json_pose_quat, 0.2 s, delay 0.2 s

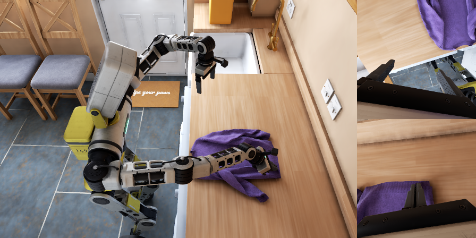R 748 -49 940, 71 5 -70, 13 -99 6, 2. L 442 275 1153, 4 -3 -100, -54 -84 0, 110. Base. Camera 387 -644 1998, -6 64 -77, 100 4 -4
{"right": {"position": [0.748, -0.049, 0.940], "rotation": [0.003, 0.919, 0.073, 0.387], "gripper": 0.002}, "left": {"position": [0.442, 0.275, 1.153], "rotation": [0.008, 0.960, -0.279, 0.023], "gripper": 0.110}, "base": [0.000, 0.000, 0.000]}

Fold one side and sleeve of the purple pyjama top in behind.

{"right": {"position": [0.749, -0.048, 0.936], "gripper": 0.003}}
